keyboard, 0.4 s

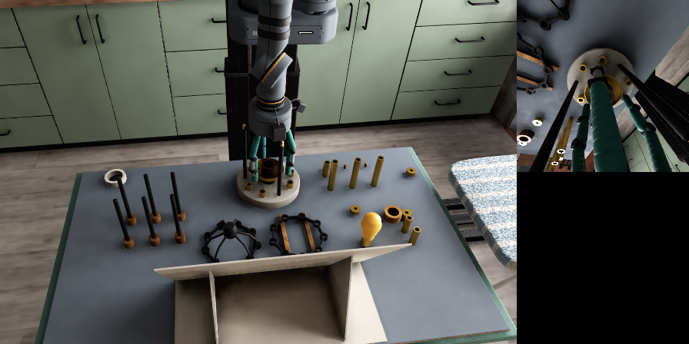R 32 785 843, 0 100 0, -97 0 23, 87. Base. Camera 863, 0 69 72, 100 -1 0

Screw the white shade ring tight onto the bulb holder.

> r33
